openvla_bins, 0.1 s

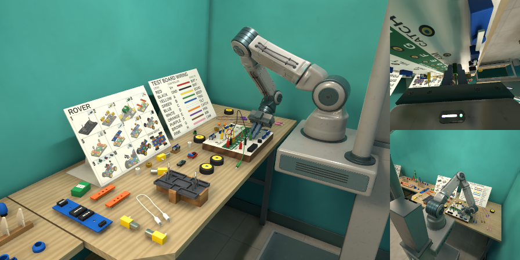R 262 27 1416, -51 82 -27, 75 26 -61, 10. Base. Camera 609, 2 -93 -38

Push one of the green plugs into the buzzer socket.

128 128 128 127 128 128 0 128 128 128
